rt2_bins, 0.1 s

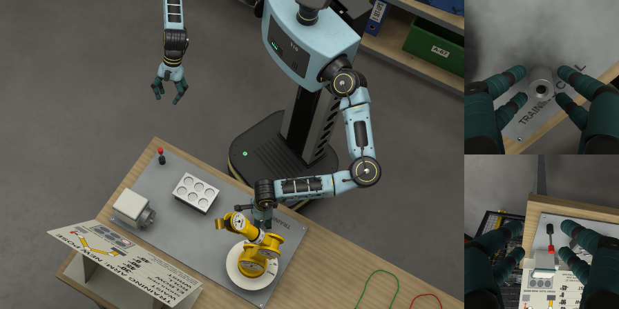R 478 -172 1031, 34 24 -91, -58 82 0, 42, tips 19 -29 131, 19 29 131, -19 29 131, -19 -29 131. L 462 327 893, 0 0 -100, -50 -87 0, 34, tips 19 25 131, 19 -25 131, -19 -25 131, -19 25 131. Camera 1012 800 2837, -29 -33 -90, -80 60 3

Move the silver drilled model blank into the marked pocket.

0 128 128 128 128 128 128 159 128 128 128 128 128 128 128 128 128 128 128 128 128 128 128 128 128 128 192 128 124 128 128 133 128 128 132 128 128 124 128
